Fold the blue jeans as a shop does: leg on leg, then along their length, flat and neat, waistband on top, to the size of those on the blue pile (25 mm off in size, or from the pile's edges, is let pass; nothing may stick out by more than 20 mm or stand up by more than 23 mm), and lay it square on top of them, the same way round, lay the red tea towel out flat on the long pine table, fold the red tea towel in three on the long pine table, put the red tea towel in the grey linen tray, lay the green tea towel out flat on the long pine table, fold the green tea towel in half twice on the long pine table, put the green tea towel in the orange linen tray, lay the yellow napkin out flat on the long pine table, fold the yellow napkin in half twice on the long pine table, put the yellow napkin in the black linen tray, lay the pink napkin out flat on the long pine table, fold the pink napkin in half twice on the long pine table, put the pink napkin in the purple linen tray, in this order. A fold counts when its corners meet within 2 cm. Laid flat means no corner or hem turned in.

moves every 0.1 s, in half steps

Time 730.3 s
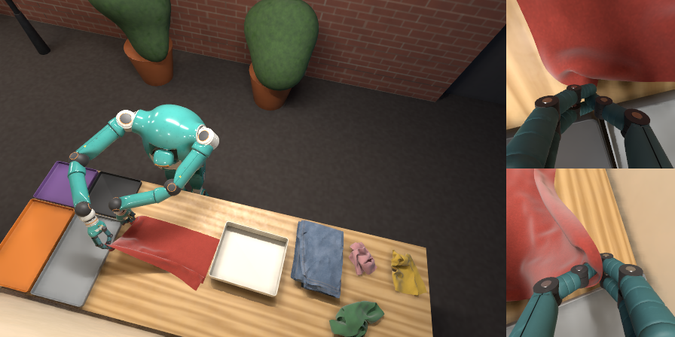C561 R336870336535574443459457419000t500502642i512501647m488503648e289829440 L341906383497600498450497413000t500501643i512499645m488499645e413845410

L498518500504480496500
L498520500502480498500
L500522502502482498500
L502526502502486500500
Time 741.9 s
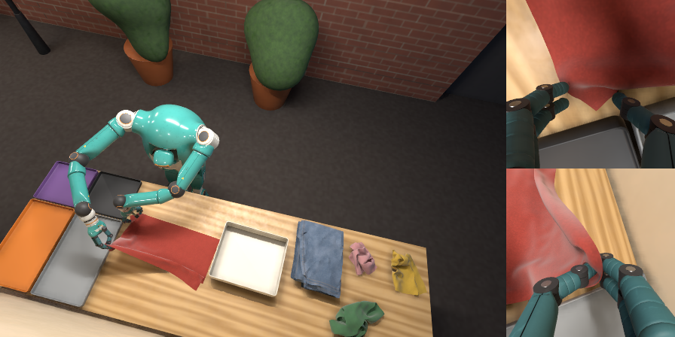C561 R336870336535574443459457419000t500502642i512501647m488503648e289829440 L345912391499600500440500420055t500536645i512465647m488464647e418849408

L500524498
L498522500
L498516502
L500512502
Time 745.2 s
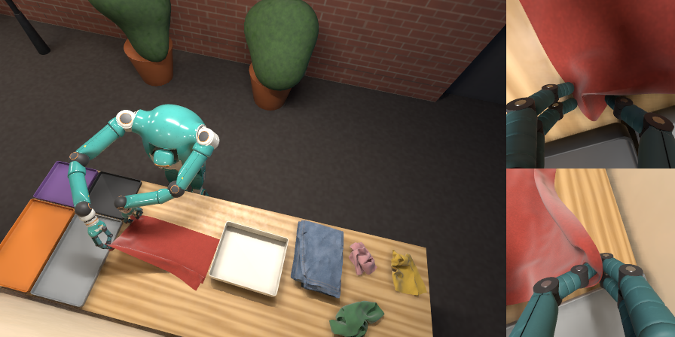C561 R336870336535574442459457419000t500502642i512501647m488503648e289829440 L345915391500600500440500420035t500526645i512472646m488476647e417850409

Lt500495500i500504500m500505500
Lt500495500i500504500m500505500
Li500504500m500506499
Lt500496500i500504500m500506499
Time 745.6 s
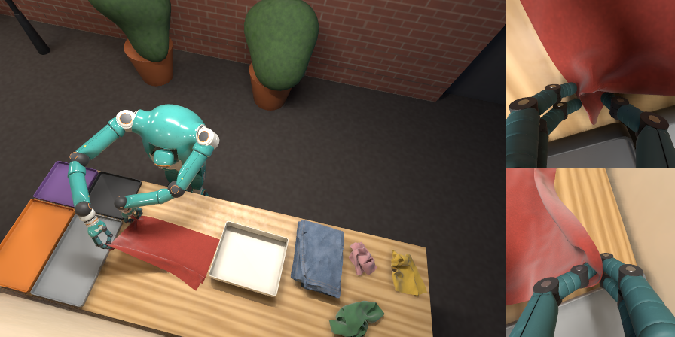C561 R336870336535574443460457419000t500502642i512501647m488503648e289829440 L345915391499600500440500420026t500521645i512475646m488482646e417850409

Lt500496500i500504500m500505500
L500506500t500496500m500504500
Lt500496500i500504500m500504500
Lt500496500m500505500
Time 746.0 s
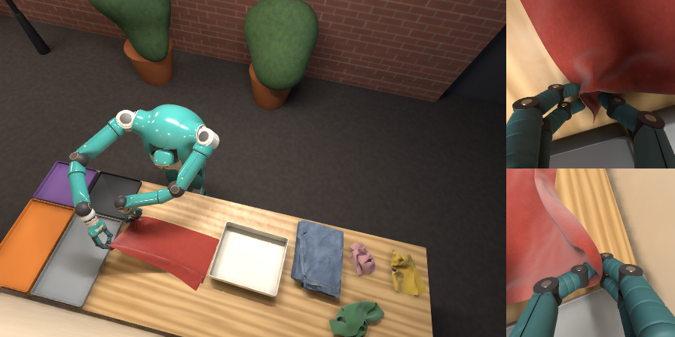C561 R336870336535574442460457419000t500502642i512501647m488503648e289829440 L345915390499600500440499420017t500517645i512479646m488487646e417850409

Lt500496500i500503500
Lt500496501i500503501m500504501
Lt500496501i500503501m500505500
Lt500496501i500503501m500505500
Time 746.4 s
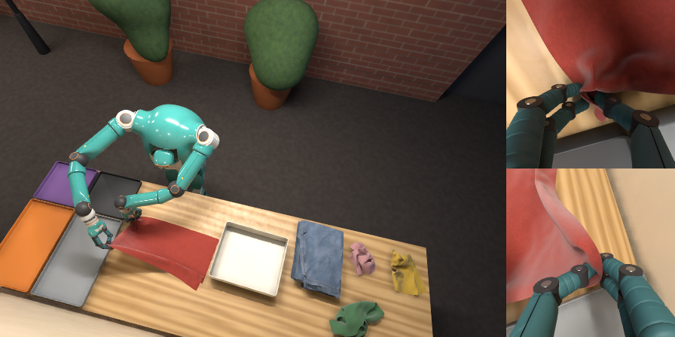C561 R336870336535574442460457420000t500502642i512501647m488503648e289829440 L344915391499600500440499420009t500513646i512482646m488492647e417850409

L502506500t500495500i500504500m500506499
Lt500495500i500505500m500506500
L502504500t500495500i500505500m500505500
Lt500499500i500505500
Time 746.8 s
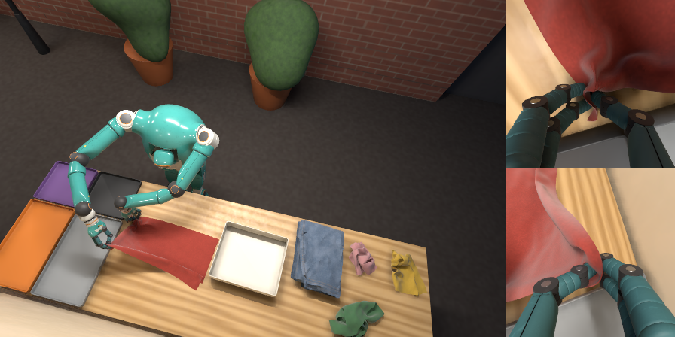C561 R336870336535574443459457419000t500502642i512501647m488503648e289829440 L344915390499600500440499420002t500510646i512487647m488495648e417850409

L502506502t500500499i500505500m500505499
Li500506500
Li500506500
Li500506500
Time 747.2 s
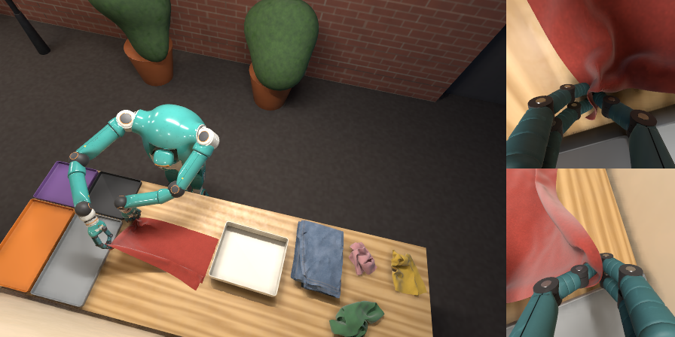C561 R336870336535574442460457419000t500502642i512501647m488503648e289829440 L345915391499600500440499420001t500512646i512491647m488497648e417850409

Li500506500
L500504498t500494498i500505498m500507497
Lt500483492i500512494m500514493
Lt500474486i500518490m500521488
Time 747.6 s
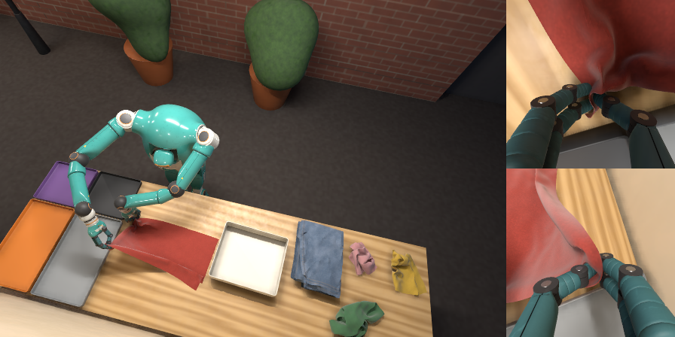C561 R336870336535574443459457419000t500502642i512501647m488503648e289829440 L345915391499600500440500420000t500511646i512494647m488498648e417850409

Lt500473484i500520489m500522487
hold
L502504502
hold
Lt500474485
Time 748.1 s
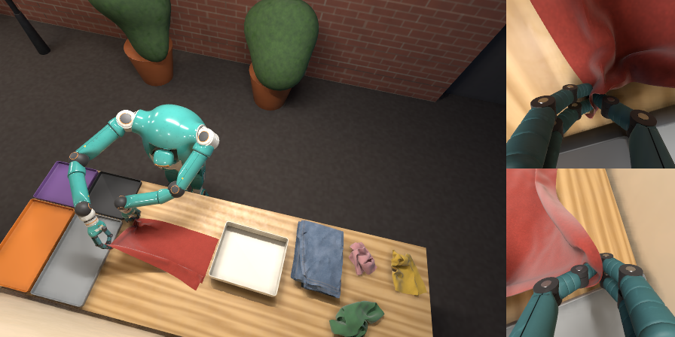C561 R336870336535574442460457420000t500502642i512501647m488503648e289829440 L345915391499600500440499420000t500511645i512494646m488498647e417850409

L500504500
hold
hold
hold
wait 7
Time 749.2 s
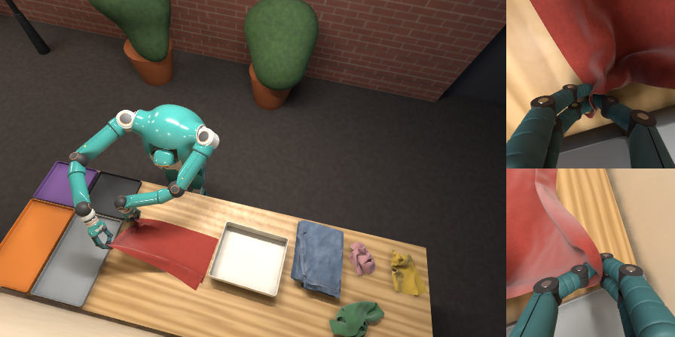C561 R336870336535574443460457419000t500502642i512501647m488503648e289829440 L345915390499600500440499420000t500510645i512494646m488498647e417850409

L502494498
L504482496
L505466493500502498500i500517491
L507456493500504498500
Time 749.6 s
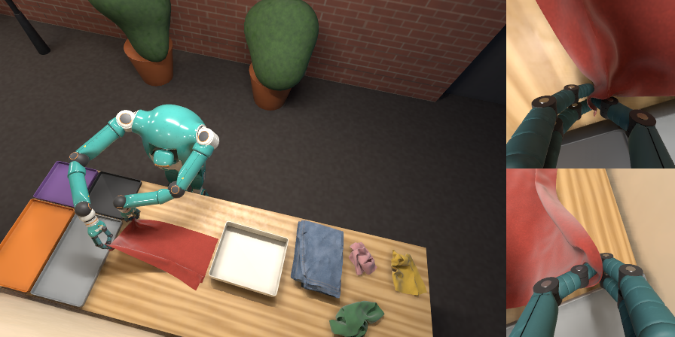C561 R336870336535574442459457420000t500502642i512501647m488503648e289829440 L345910390500600500439500421000t500509645i512496645m488498647e418848408

L511454493500510498500
L513458493502516500500
L517460488502520500500
L519462488500520500500
